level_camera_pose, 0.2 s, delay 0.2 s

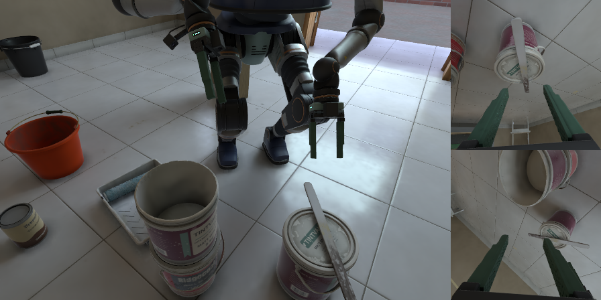R -19 254 515, 22 75 -62, 33 55 77, 60. L 277 432 527, 2 79 -61, 100 -2 1, 60. Camera 819, 0 62 78, 100 0 0
R495563379522575438533555577060 L569608382502579439600498501060

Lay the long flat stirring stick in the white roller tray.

R495567379 L569611382
